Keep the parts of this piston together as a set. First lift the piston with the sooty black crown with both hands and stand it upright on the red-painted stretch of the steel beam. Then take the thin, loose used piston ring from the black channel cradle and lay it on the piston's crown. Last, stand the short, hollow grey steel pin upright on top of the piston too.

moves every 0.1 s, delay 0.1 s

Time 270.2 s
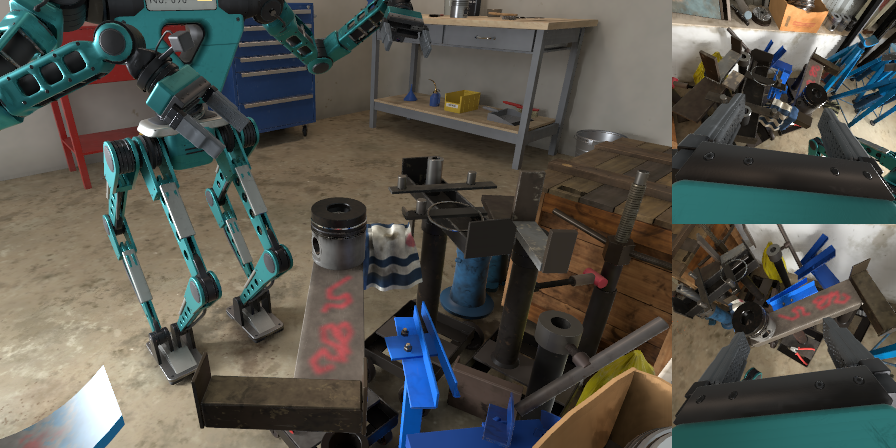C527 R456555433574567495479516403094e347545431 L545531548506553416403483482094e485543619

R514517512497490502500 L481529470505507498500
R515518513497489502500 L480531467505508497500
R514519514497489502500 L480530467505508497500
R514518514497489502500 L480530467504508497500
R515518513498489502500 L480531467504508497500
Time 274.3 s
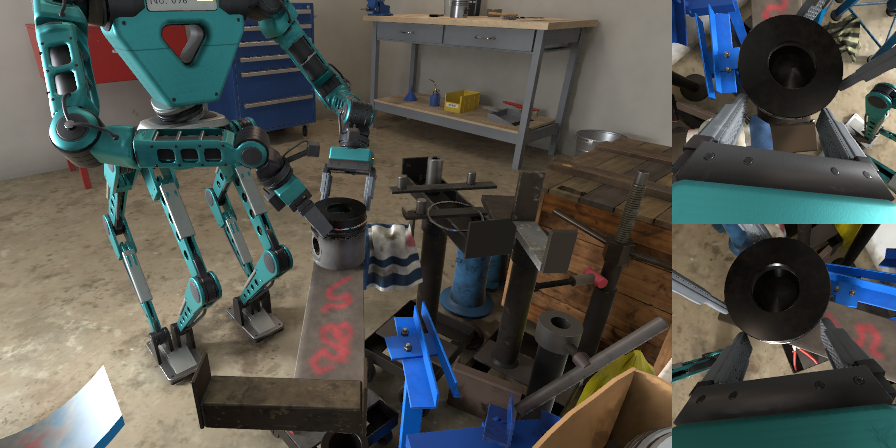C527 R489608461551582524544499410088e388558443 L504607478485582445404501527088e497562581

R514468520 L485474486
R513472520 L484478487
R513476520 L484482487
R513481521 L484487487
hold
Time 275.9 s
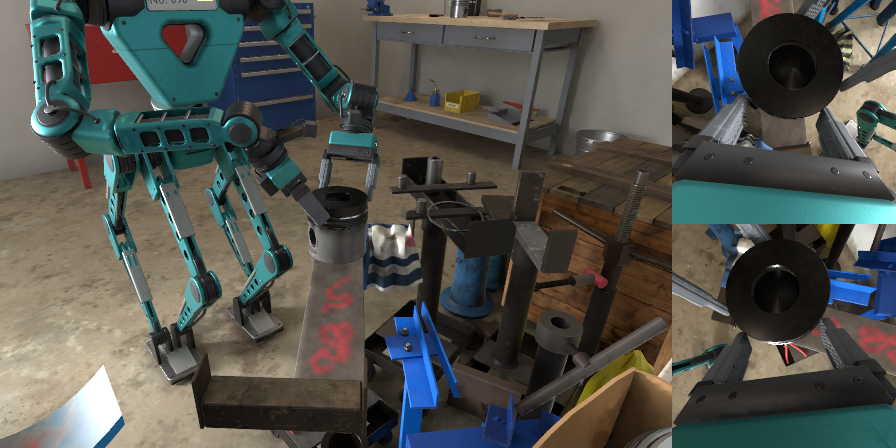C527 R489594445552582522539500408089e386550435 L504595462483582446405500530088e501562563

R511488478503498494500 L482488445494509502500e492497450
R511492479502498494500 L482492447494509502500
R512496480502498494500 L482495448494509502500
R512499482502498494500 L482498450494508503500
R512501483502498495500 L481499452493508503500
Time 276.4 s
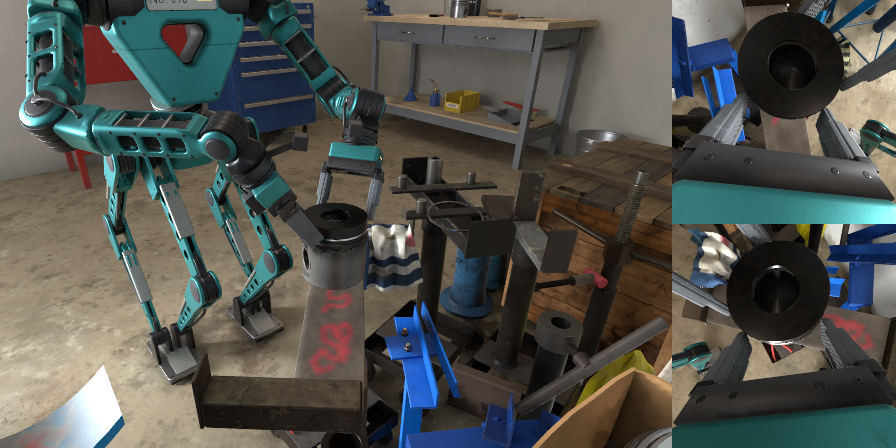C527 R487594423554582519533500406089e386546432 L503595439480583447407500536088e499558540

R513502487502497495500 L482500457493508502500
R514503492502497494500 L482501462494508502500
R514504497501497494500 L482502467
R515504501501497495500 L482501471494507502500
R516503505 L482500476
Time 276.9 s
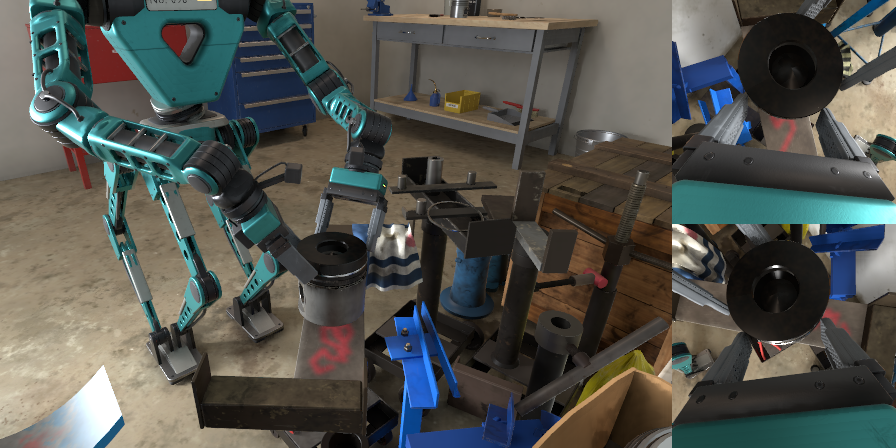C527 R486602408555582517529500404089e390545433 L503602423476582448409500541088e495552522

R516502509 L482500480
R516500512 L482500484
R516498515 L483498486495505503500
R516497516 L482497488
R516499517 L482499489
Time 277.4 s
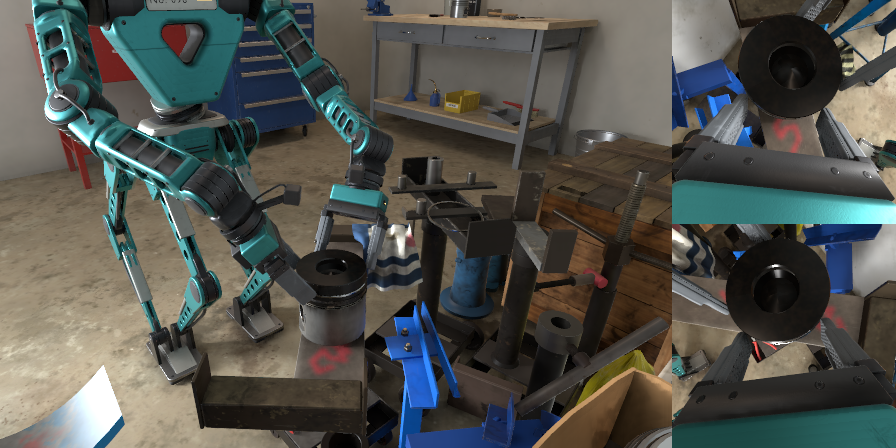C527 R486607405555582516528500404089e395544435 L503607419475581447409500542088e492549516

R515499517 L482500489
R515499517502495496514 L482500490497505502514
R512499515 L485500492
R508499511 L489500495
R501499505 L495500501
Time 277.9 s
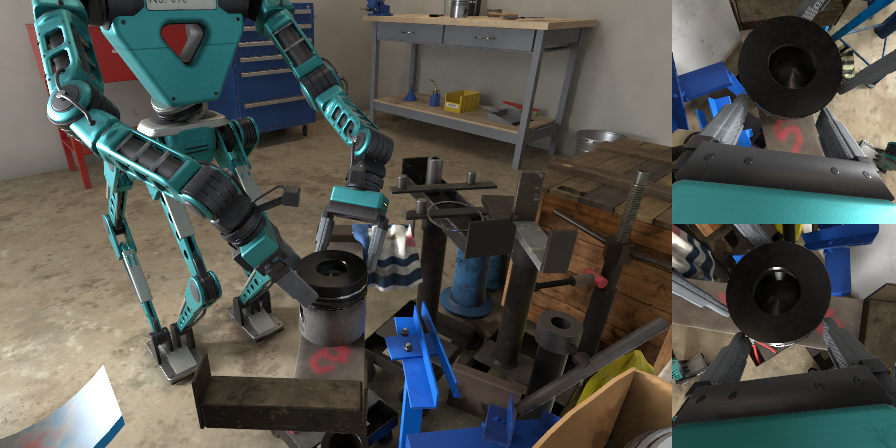C527 R486608405558580516527499404094e395545435 L503608419475580446409501542088e491549516

R495499499 L503500507
R492499496 L507500509
R491499493 L509500508
hold
R498499498
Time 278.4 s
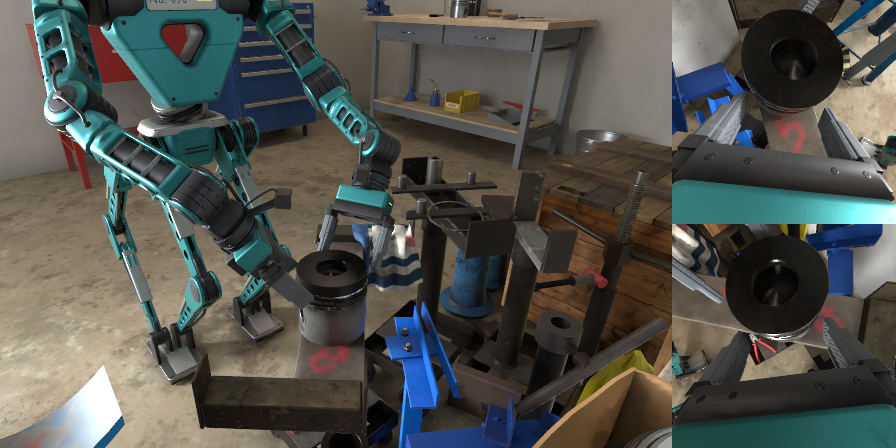C527 R484608403558579519531500405094e394545435 L505608421472579445411500546094e493550518

hold
L501499500
hold
hold
R499497499 L501497502
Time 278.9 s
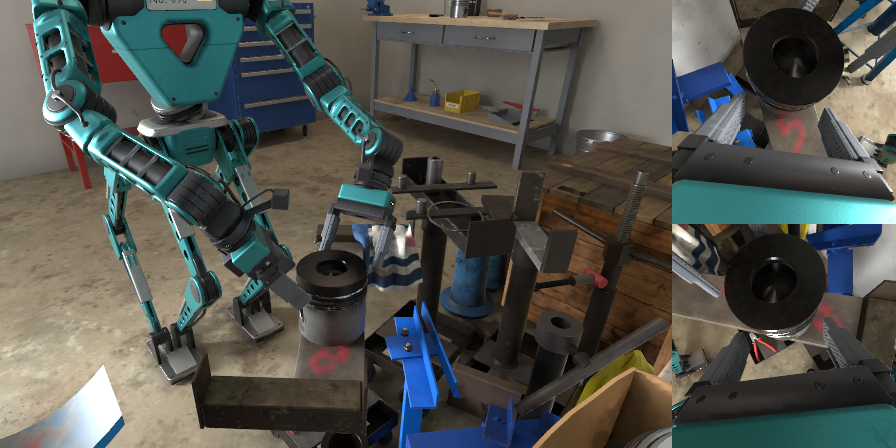C527 R483608403558579520532500405094e394545434 L505608422472579446411500546094e493549518

R497494499 L502493504
R494489498 L503488507500499500500
R491485497 L505483509500497500500e506509517
R487478495500501499500 L508478513500493499500
R483473495501503498500 L510474515500489499500
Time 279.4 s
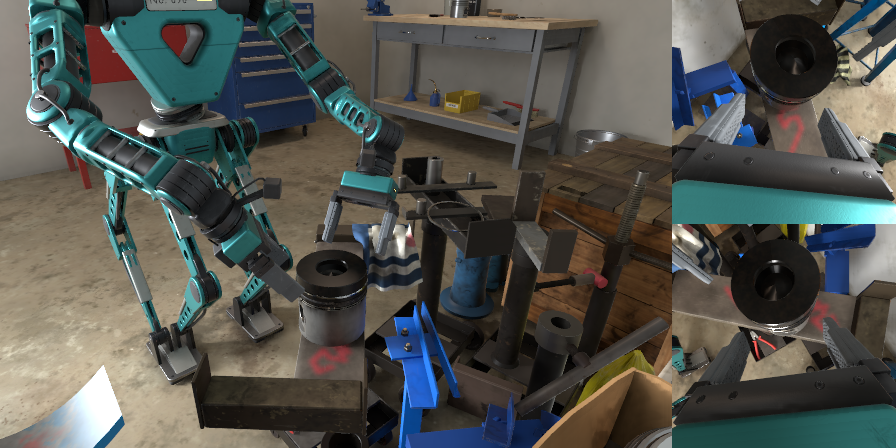C527 R480602401559579519531500405094e389544432 L507602425474579444410500543094e496552523

R480470495501504497500 L513475517500486500500
R478469496501504496500e464501494 L516479518501484500460
R475467497501504496500 L519485520501483499460
R473468499501504496500 L522491521500483499460
R473470502501504496500 L526497523500483499500
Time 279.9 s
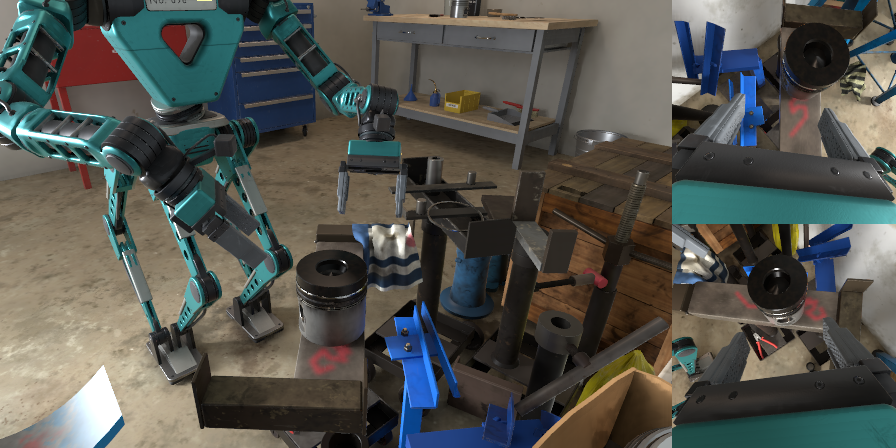C527 R468585399565575515524499403094e370544427 L516590435493580440401502515090e501556537

R472470504501504496500 L529501524501483499460
R471470504502505496500 L529503524501483499460e500506519
R472471503502505496500 L529503524500482499460e498506518
R475474503501504496500 L529503525500482499468e499505517
R479478502501503497500 L530502525501483498500
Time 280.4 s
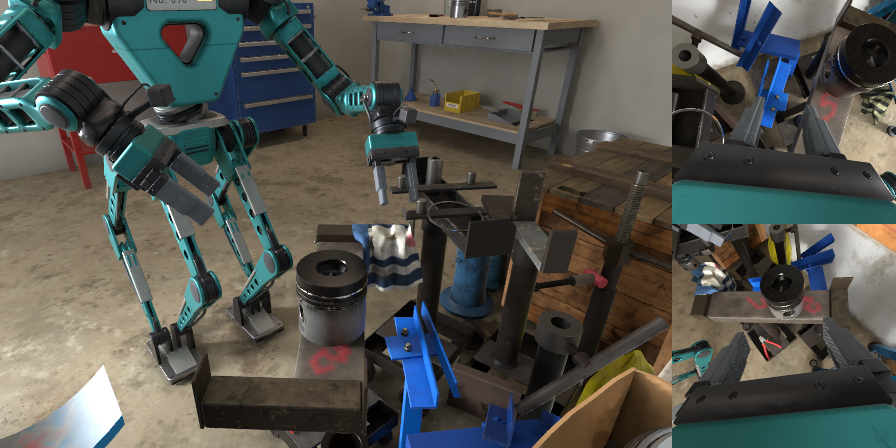C527 R452568401572569510515500401094e349540427 L532591449514580442402503481045e502559549

R485485502501502498500 L528503525501483499500
R491490501 L528503525501483499500
R496495501 L525502523501485499500
L522502519500487499500
L515502514500490499500
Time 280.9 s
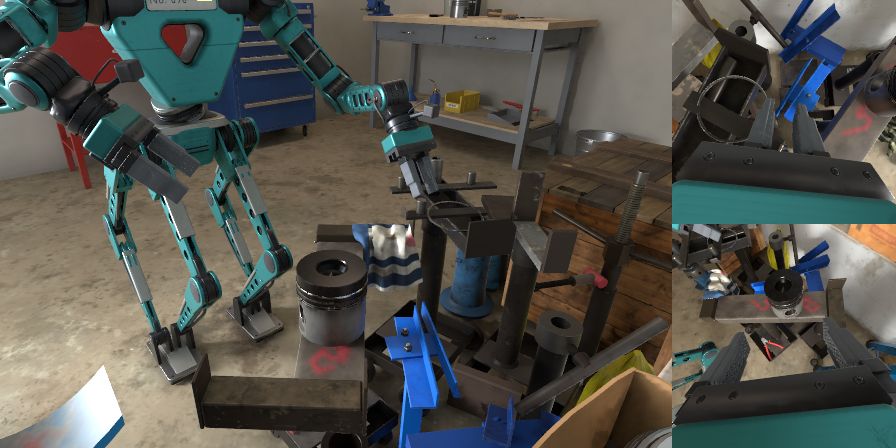C527 R446562402574567509512500401094e340536428 L547592462532580450412506453026e503560557

L509501509501494499500
L505500504
L502500501500499500500
hold
hold
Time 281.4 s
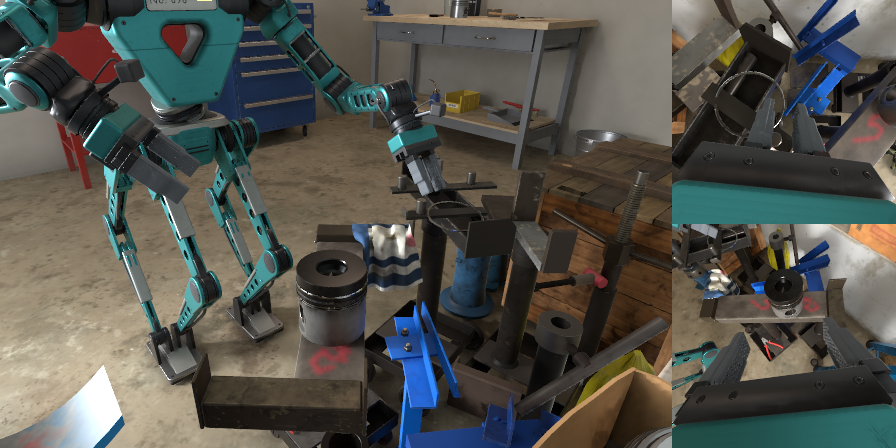C527 R446562402574567509512500401094e340536428 L550592465537580453416507445026e503560558

L500504498500500500494
L501509497500499500500
L503516495499498501500
L504521494499498501500
L505523493499497501500
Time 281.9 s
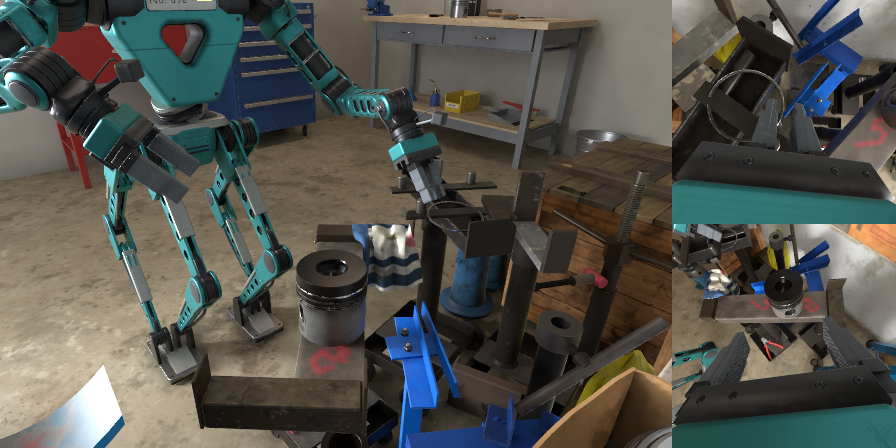C527 R446562402574567509512500401094e340536428 L551596464537580453417506444020e502561557

L504522494
L503518495500499500500
L503513496500499500500
L502508497
L501504499
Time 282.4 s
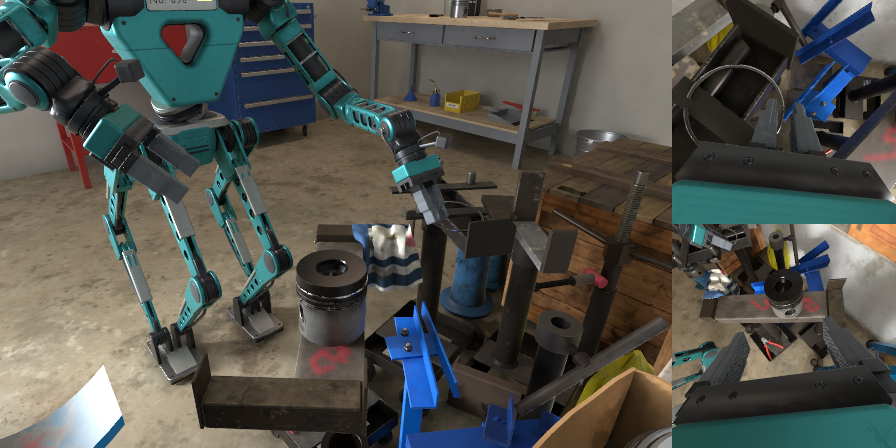C527 R446562402574567509512500401094e340536428 L553607461538580454419504441020e500562552

L500502500
hold
hold
L500500500500500500480
hold
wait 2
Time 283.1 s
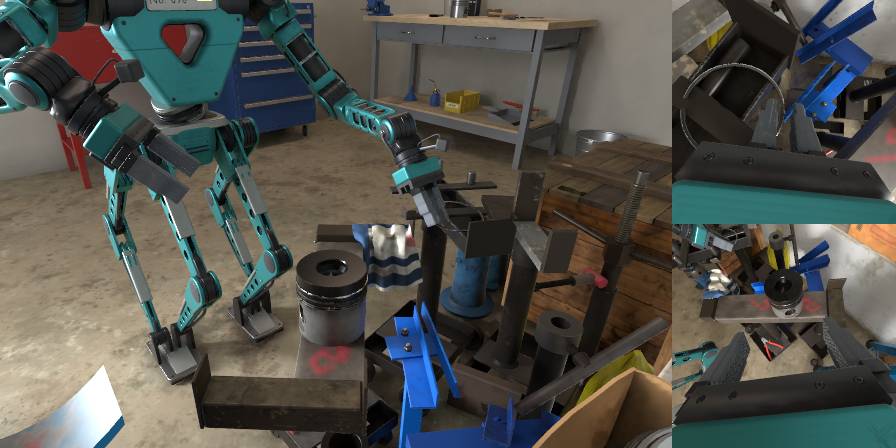C527 R446562402574567509512500401094e340536428 L553608461538580454419504441020e499562552

hold
hold
L500499500
L499493500
L499486500
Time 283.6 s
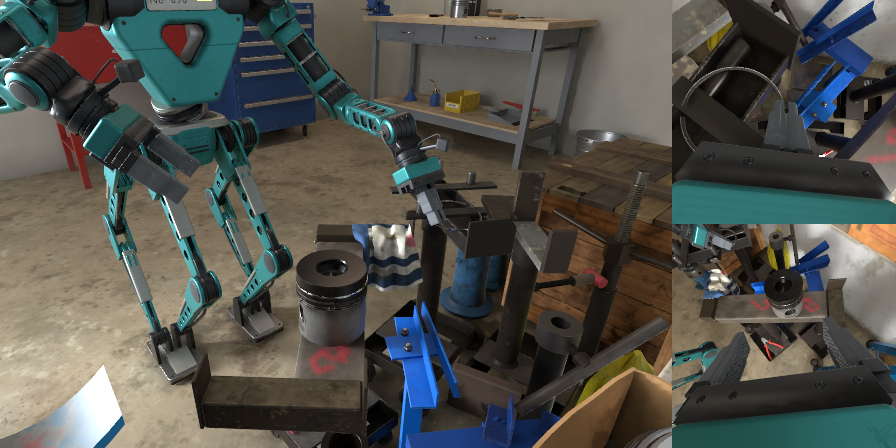C527 R446562402573567509512500401094e340536428 L554608461538580454419505441003e499562552

L500477500
L500471500e511491504
L500475500e511491504
L500483500e507494502
L500492500
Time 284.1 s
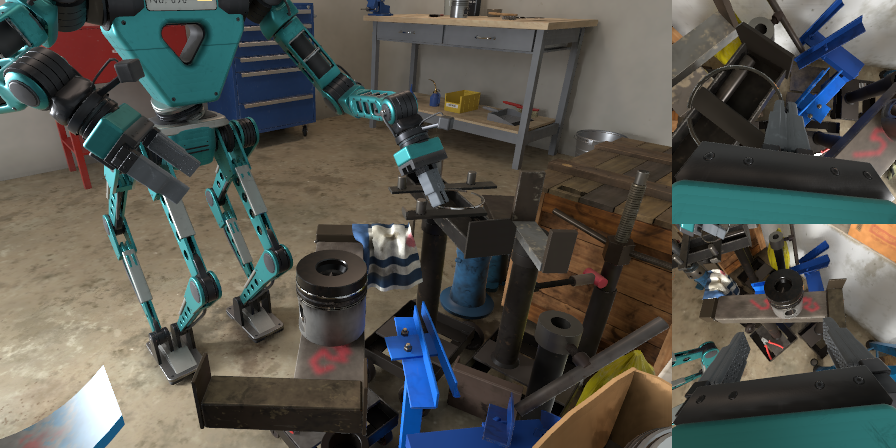C527 R446562402574567509512500401094e340536428 L554597461538580454419504441003e503559553

L500497500
hold
hold
L495499496500502500500
L488498491500504500500
L479495484501508499500
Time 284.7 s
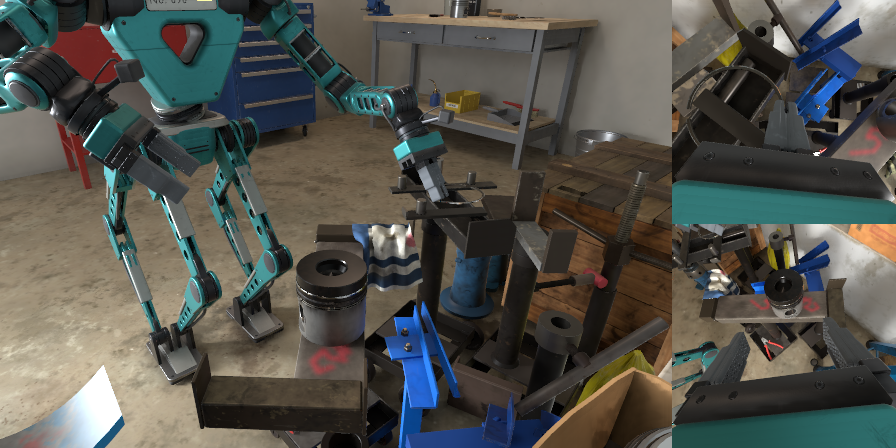C527 R446562402573567509512500401094e340536428 L553594460537580453418504442003e504558553

L471493478501511499500
L462492472501514500500
L457492468501516500500
L455491466501517500500
L454492467501517500500
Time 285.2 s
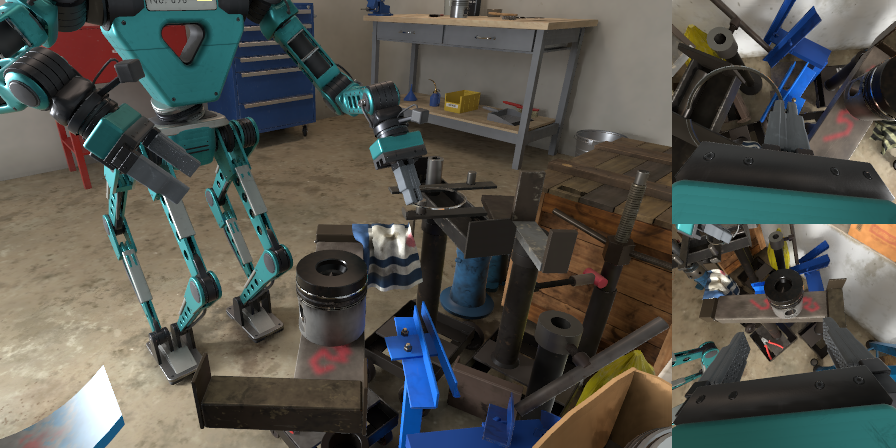C527 R446562402573567509512500401094e340536428 L535591447527581448408506462003e503558546

L454494468501517500500
L454497467501517500500e488498473
L454501467501517500500
L454504468501517500500
L456506469501516500500
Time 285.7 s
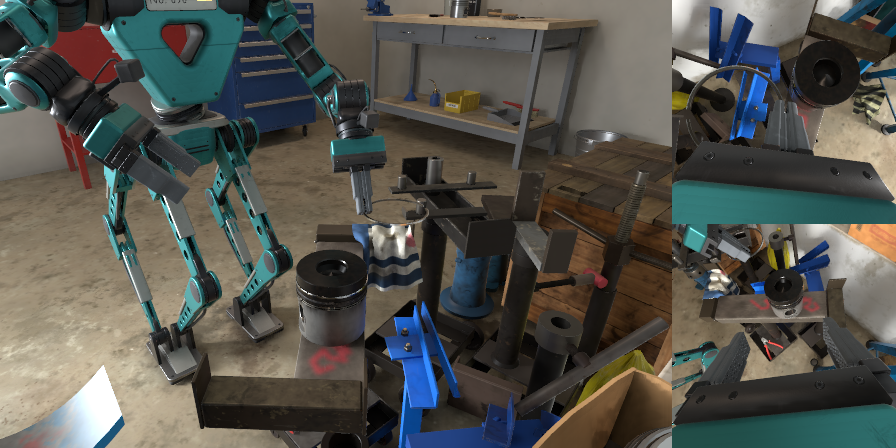C527 R446562402573567509512500401094e340536428 L512588430511582443401507490003e497556532

L458507471501516500500
L463509475501517500500
L469512479500516500500
L477513484500513500500
L483514489501511500500
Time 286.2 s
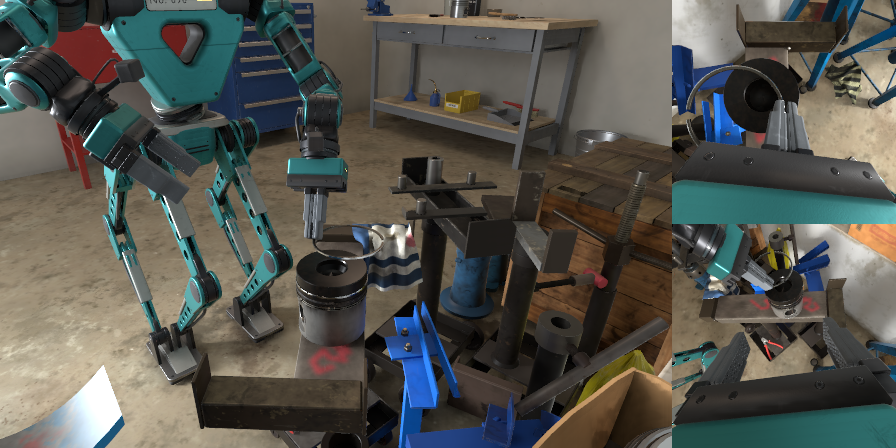C527 R446562402573567509512500401094e340536428 L488594414492583445403507525003e490552518

L490512494500508500500
L495509497500504500500
L498507499
L499504500500500500515
hold
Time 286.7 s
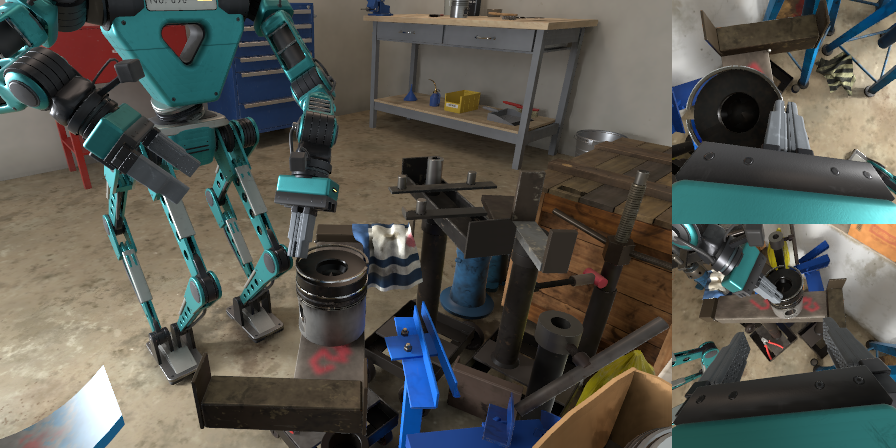C527 R446562402573567509512500401094e340536428 L483600410485583447407506537003e486550513

hold
hold
hold
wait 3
L500497500
L501493501
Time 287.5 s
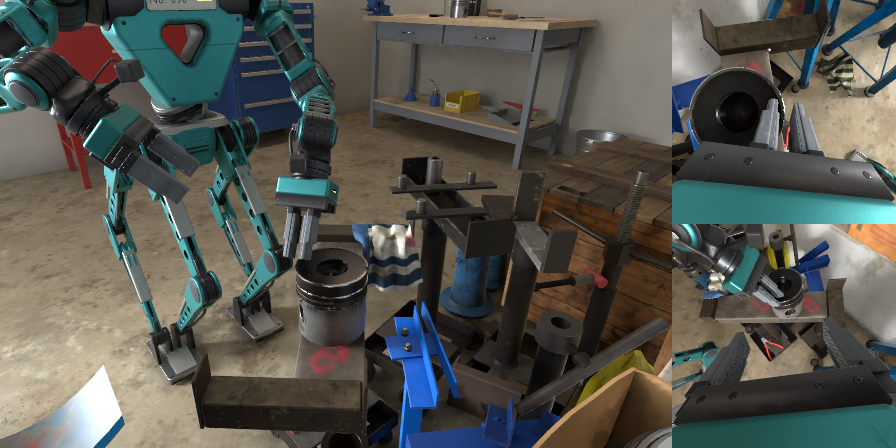C527 R446562402574567509512500401094e340536428 L483600411485583447407506536018e486550513

L503487504500499500500
L507482510500497500500e508504510
L513479518500494500500e512508518
L518479526501492501540
L523483534501490501540
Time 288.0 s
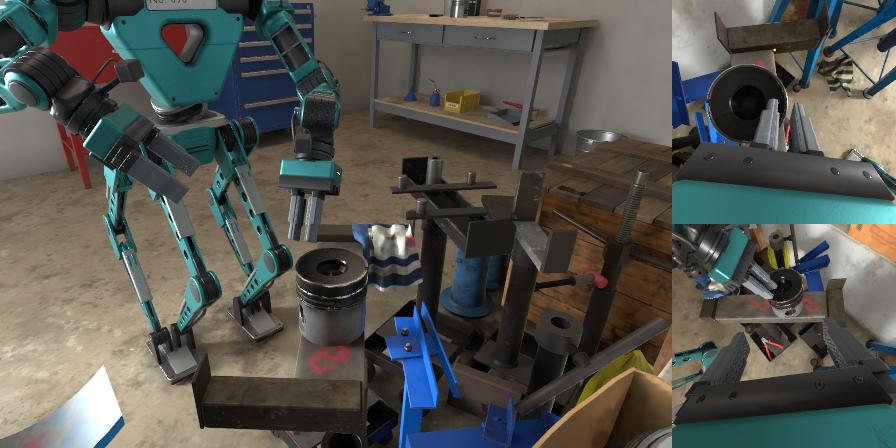C527 R446562402574567509512500401094e340536428 L486592415488583446405507532018e490552518

L528488539501488501540
L530494542501488501538
L530498544501488501500e513511540
L530500545501488501500
L531501545501487501500
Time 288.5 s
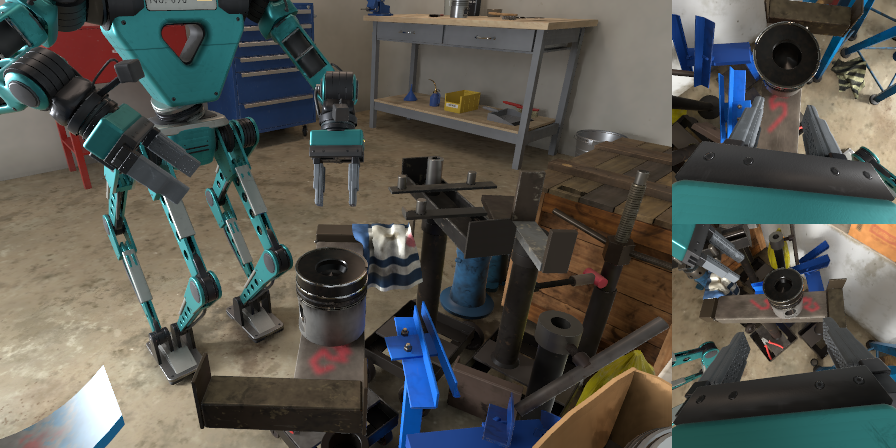C527 R446562402574567509512500401094e340536428 L501586436498584446401505511054e500557538

L531500544501487501500
L531500544501488501500
L531501545501488501500
L530501545501487501500
L530500545501487501500e502496539
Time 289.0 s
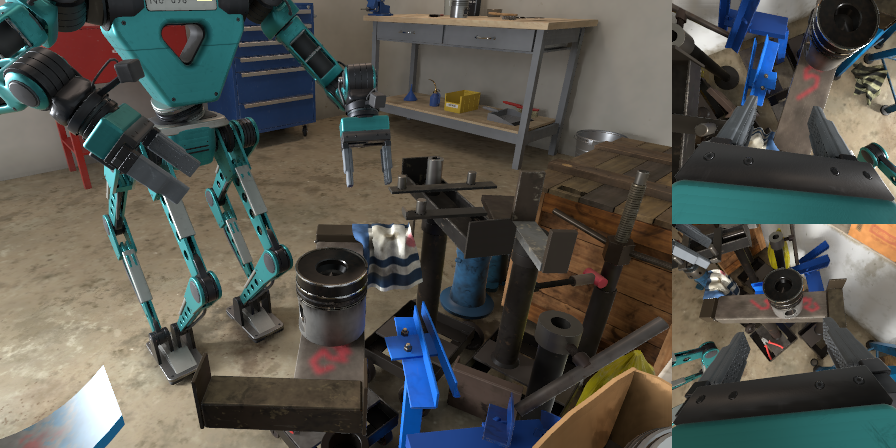C527 R446562402574567509512500401094e340536428 L518586461509585447401503487065e505558561

L531500545501488501500e501494538
L530501545501488501500
L530500544501488501500
L530500545501488501500
L530500545501487501500
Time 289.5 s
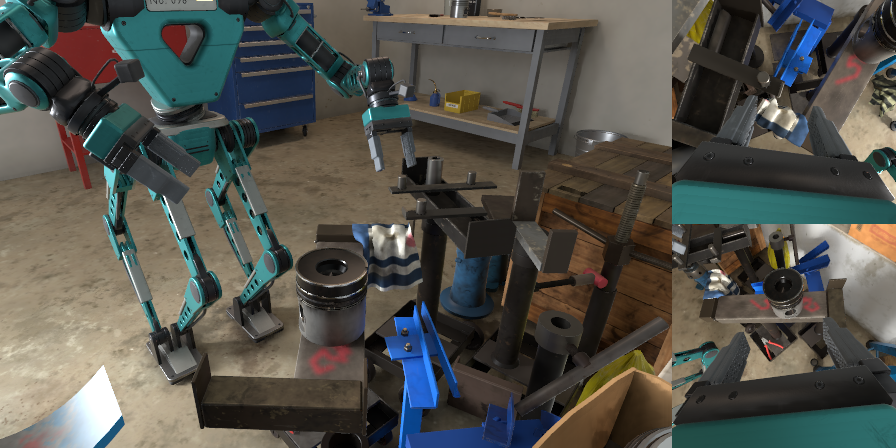C527 R446562402574567509512500401094e340536428 L534586486520586452407501464065e506553583

L530501545501487501500
L530501545501488501500
L530502545501488501500e494484528
L529502544501488500500e492487524
L526502540501489500500
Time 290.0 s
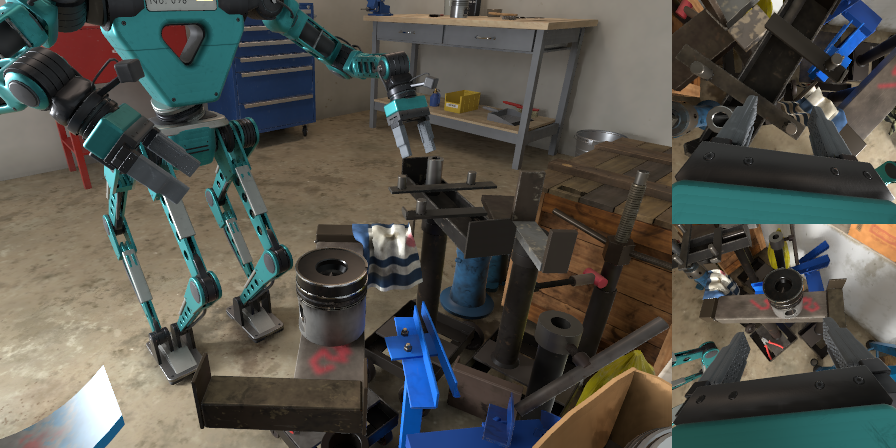C527 R446562402574567509512500401094e340536428 L551586511529587459418500443065e505544601

L523502534501491500500
L516502525501493501500
L510501516500495500500
L505501507
hold
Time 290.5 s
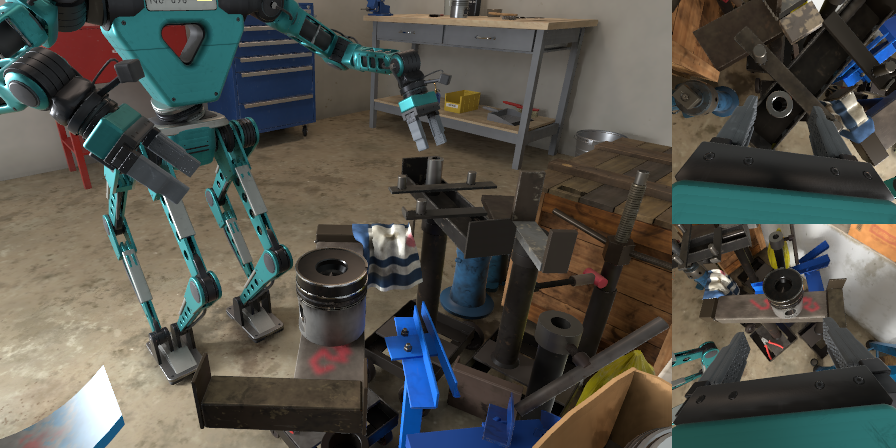C527 R446562402574567509512500401094e340536428 L562587527534587464428500431065e502539608

L500500500
hold
L500501500500500500490
L502505498
L503510497
L504516495
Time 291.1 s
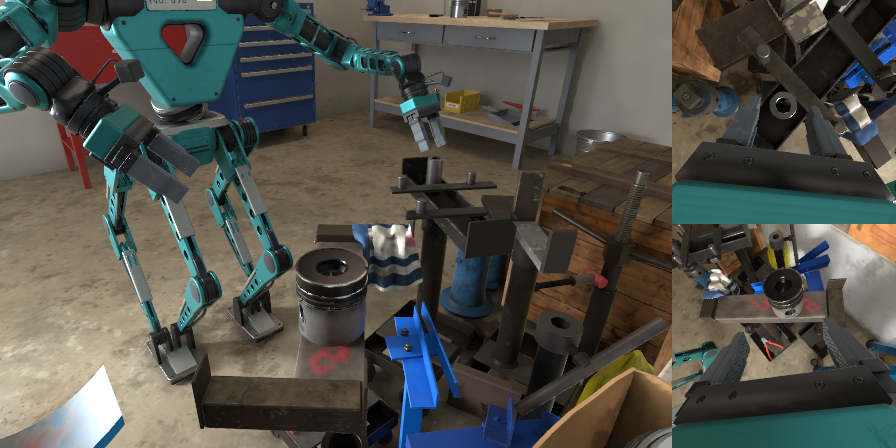C527 R446562402574567509512500401094e340536428 L563589527534587464428500431055e502540608

L505520494
L505521495
L504519496
L502514497
L501508499
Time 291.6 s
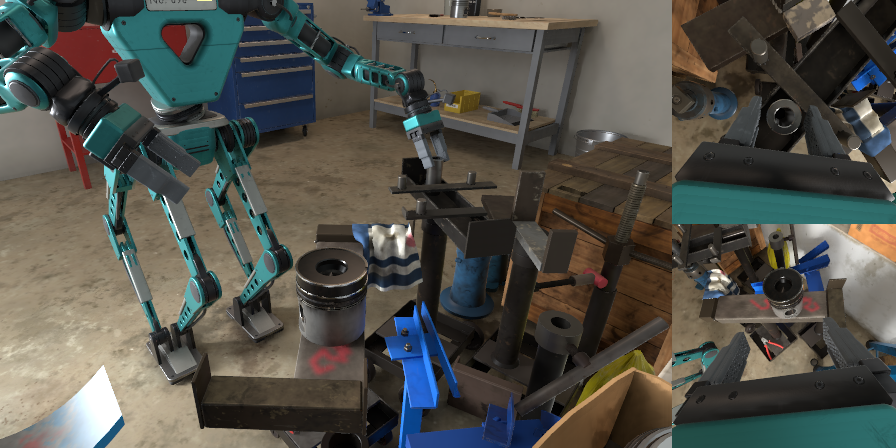C527 R446562402573567509512500401094e340536428 L565598525534587464428500431055e502545603

hold
L500501500
L500500500500500500460
L500500500500500500460
L500500500500500500460
L500500500500500500460
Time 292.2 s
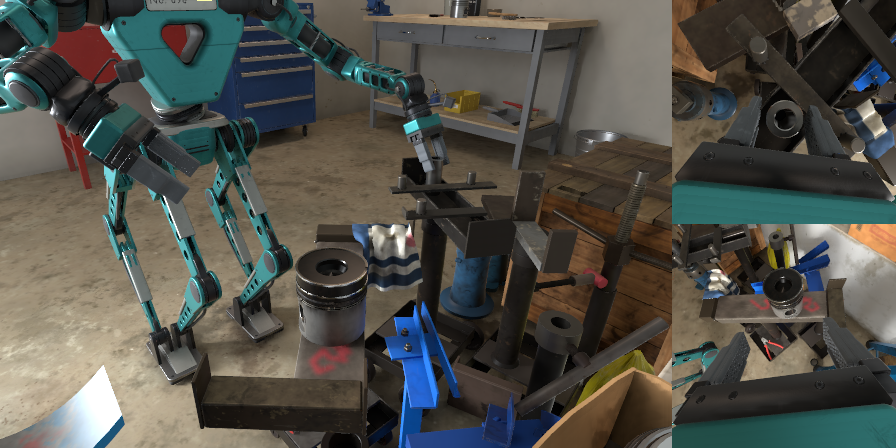C527 R446562402574567509512500401094e340536428 L565600525534587464428500431053e502546602

L500500500500500500460
L500500500501500500490
L500499500500500500490
L500494500500500500490
L500487500
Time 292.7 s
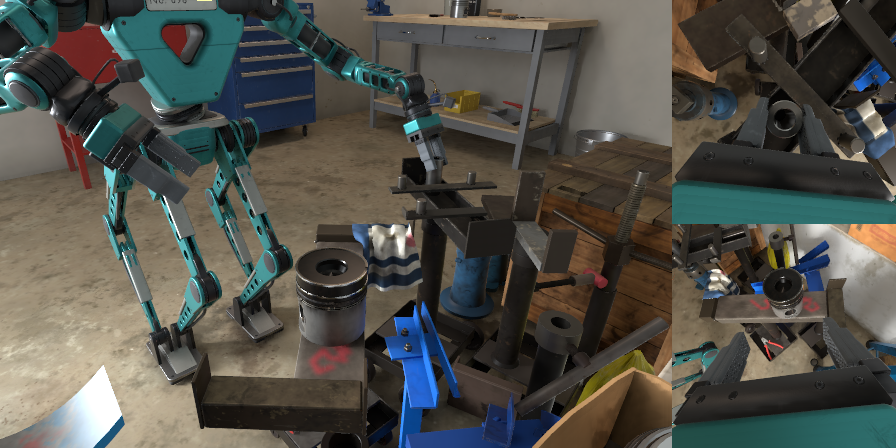C527 R446562402574567509512500401094e340536428 L565600524534587465428500431040e502546602

R499500500 L501473499
L501464500
L500460500
L500462500
L500470499
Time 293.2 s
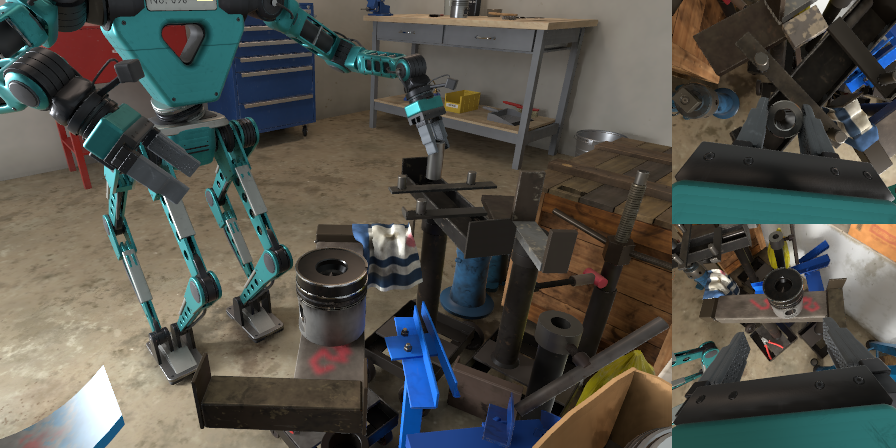C527 R446562402573567509512500401094e340536428 L565587525534587465428500431040e505540605

L500481499
L500490500
hold
hold
hold
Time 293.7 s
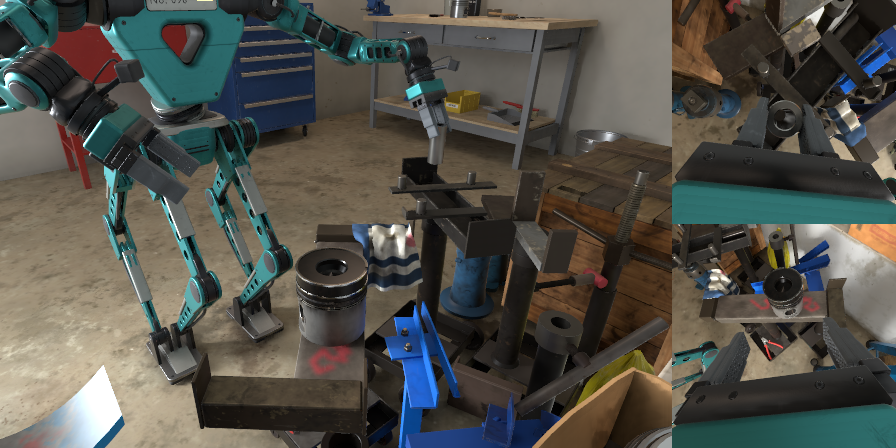C527 R446562402573567509512500401094e340536428 L565579525534587465428500431040e506536606

L497497494500501500500
L492496487500503500500
L486496478500505500500
L480496469499507500500
L475495461499509500500e506515476
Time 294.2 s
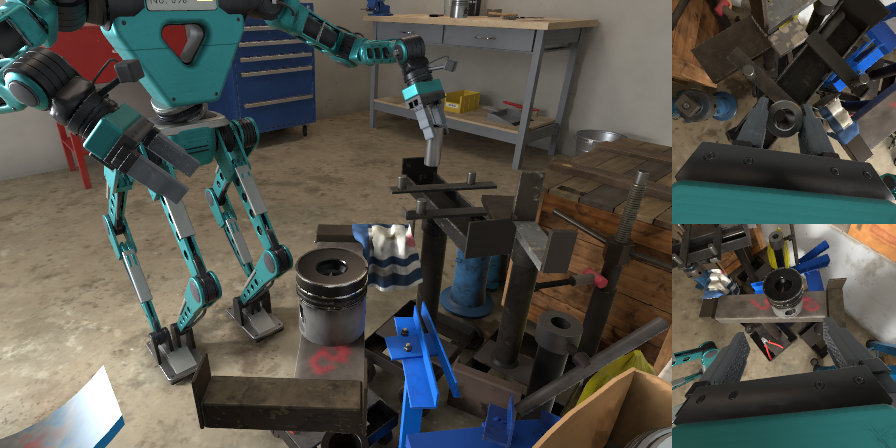C527 R446562402573567509512500401094e340536428 L561578517532587463424500435040e508537603

L472494455500511500500
L471494453499512500500
L470494453499511500500
L470494453499511500500
L470493452499511500500
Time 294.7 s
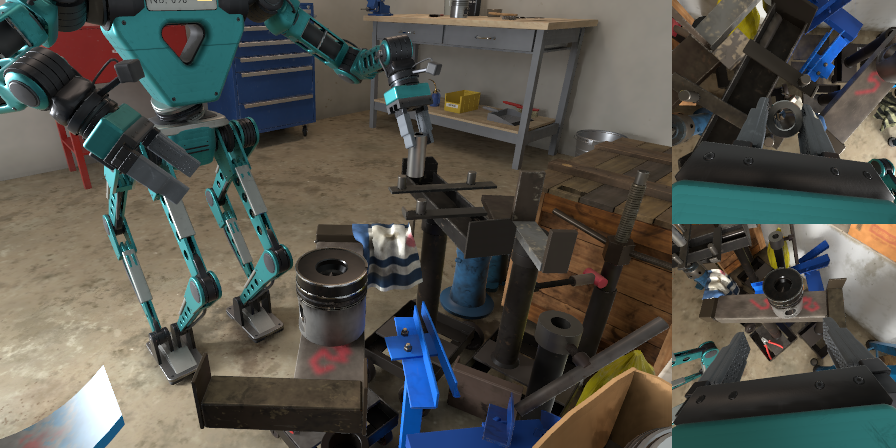C527 R446562402573567509512500401094e340536428 L545576492524587457413500451040e511545587

L470494453499511500500
L470495454500511500500
L470496454500511500500
L471496454499511500500e494507456
L470498454499511500500
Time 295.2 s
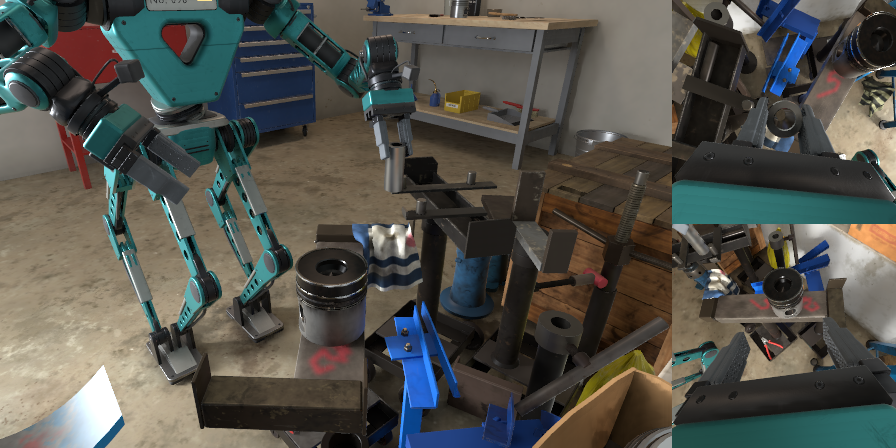C527 R446562402573567509512500401094e340536428 L529575466514587453404500471040e512551563

L470500454499511500500
L470500454500511500500
L470499454500511500500
L470499454499511500500
L471500455499511500500
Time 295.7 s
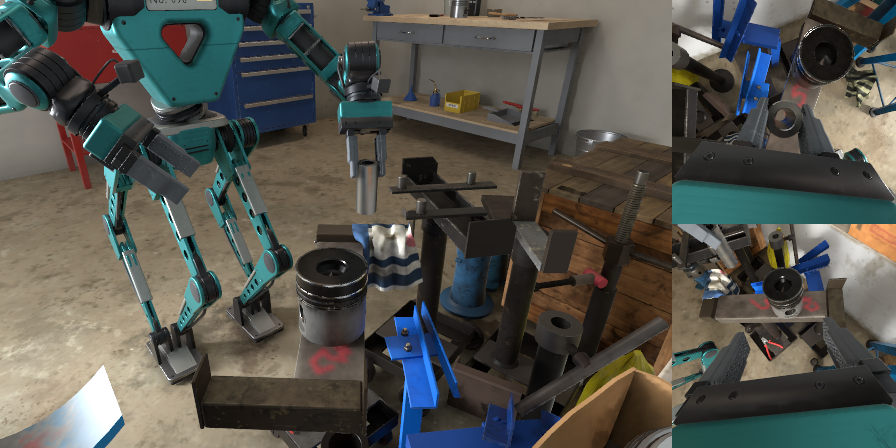C527 R446562402573567509512500401094e340536428 L514576443505587452401500490040e507551539

L472501457499511500500
L474502460499511500500
L478505466500510500500e482491469
L482507473500510500500
L486509481499508500500
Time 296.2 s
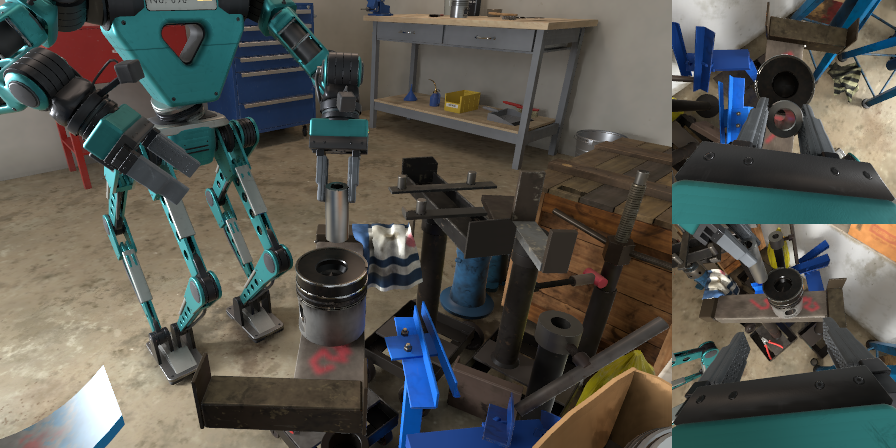C527 R446562402573567509512500401094e340536428 L498579419494587452401500512040e498545519

L491509488499506500500
L496508494500504501500
L498505497500502501500
L499502499
L500503500500500500530
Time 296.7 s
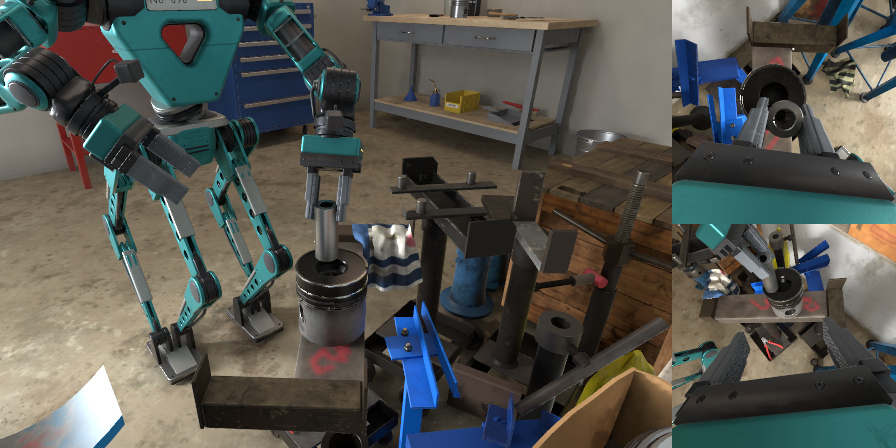C527 R446562402573567509512500401094e340536428 L495584414490587452402500521040e494543513

hold
hold
hold
hold
hold
hold
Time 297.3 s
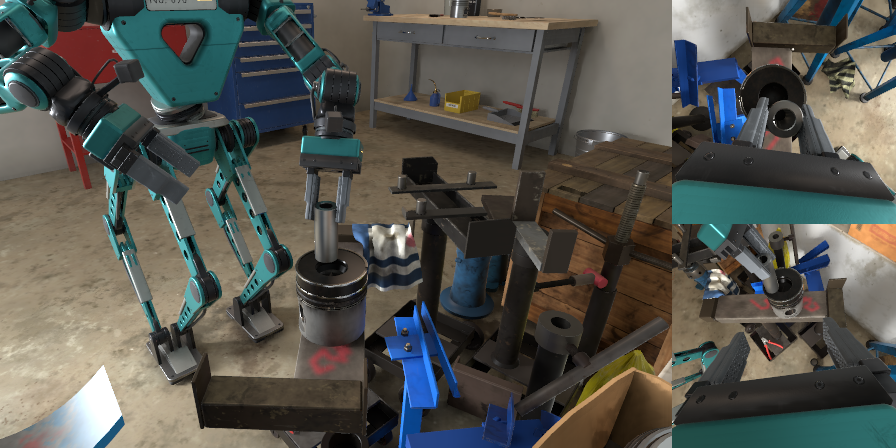C527 R446562402574567509512500401094e340536428 L495584414489587452402500521040e494543513

hold
hold
hold
hold
hold
L500497501
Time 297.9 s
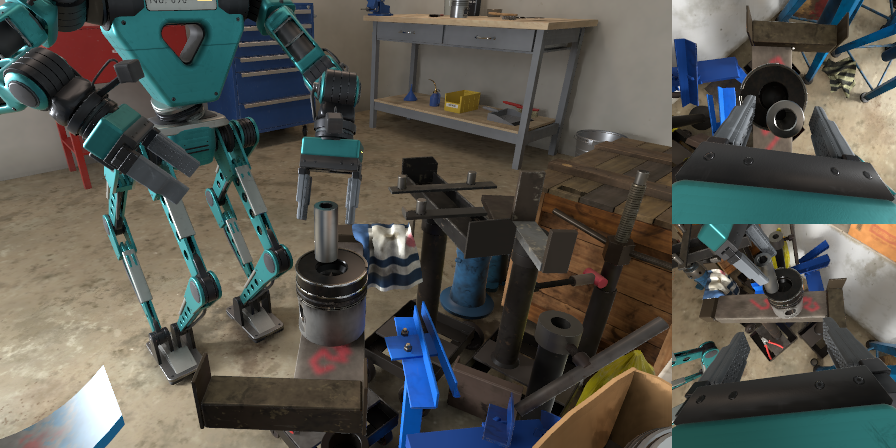C527 R446562402574567509512500401094e340536428 L495584414490587452402500521070e494544513

L501492503
L502487506
L502482509
L502478511499500500500
L503475515498500500500
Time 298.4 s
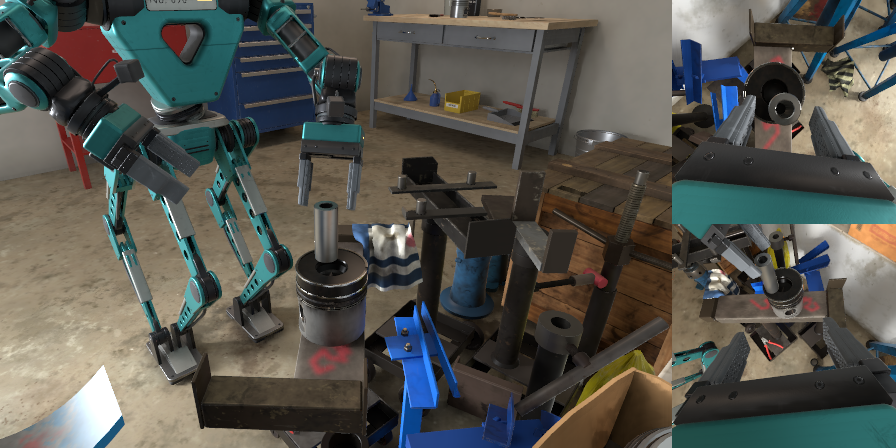C527 R446562402574567509512500401094e340536428 L495579416490587452402500521070e496543515

L503476519497500501500
L505477523495500502500
L506479527493500502500e512513530
L506480530492500502500
L506482528492500502500
